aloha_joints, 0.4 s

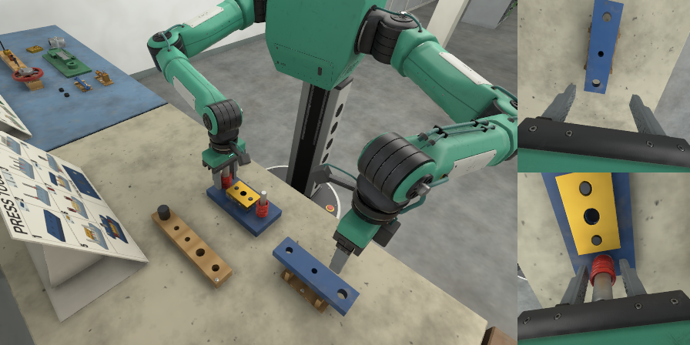R joints 78 9 -88 81 -102 88 -12, 593 60 52, 0 0 -100, 100 -10 0, 46. L joints 81 54 -71 80 82 -100 -72, 665 438 179, 1 0 -100, -100 10 -1, 80. Torso joints 681. Camera 997 453 631, -59 -41 -70, -61 79 6
[1.412, 0.949, -1.243, 1.388, 1.438, -1.738, -1.259, 0.72, 1.355, 0.148, -1.530, 1.418, -1.784, 1.542, -0.203, 0.42, 0.681]

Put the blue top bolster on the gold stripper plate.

[1.411, 0.949, -1.243, 1.388, 1.438, -1.738, -1.259, 0.72, 1.355, 0.147, -1.530, 1.420, -1.784, 1.542, -0.200, 0.42, 0.681]
